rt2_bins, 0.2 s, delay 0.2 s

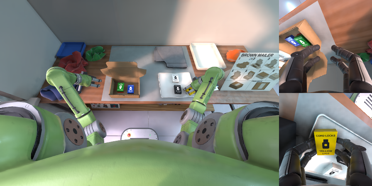R 473 -413 22, 15 9 -99, -52 86 0, 51, tips 19 -32 147, 18 35 146, -18 34 147, -18 -33 147. L 465 306 149, 45 -25 -86, 42 90 -4, 29, tips 18 23 147, 18 -23 147, -18 -23 147, -18 22 147. Base. Head 0 64. Camera 94 0 725, 44 0 -90, 0 -100 0

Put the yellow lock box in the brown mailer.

0 128 128 135 128 128 128 191 128 130 126 128 124 126 128 124 126 128 132 126 128 128 128 128 128 128 196 128 128 128 128 128 128 128 128 128 128 128 128 128 128 128 128 128
